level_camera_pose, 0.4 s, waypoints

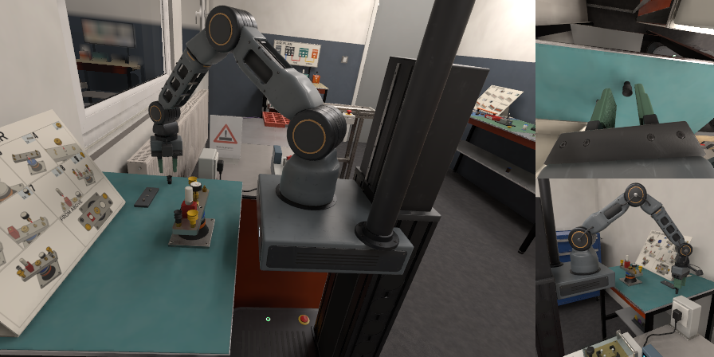R -295 423 878, 0 100 0, 94 0 34, 32. Base. Camera 480, 4 44 90, 99 -10 0
R426606470500600500594500534032 B500500500

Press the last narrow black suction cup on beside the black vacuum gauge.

R427614470500600500594500534029
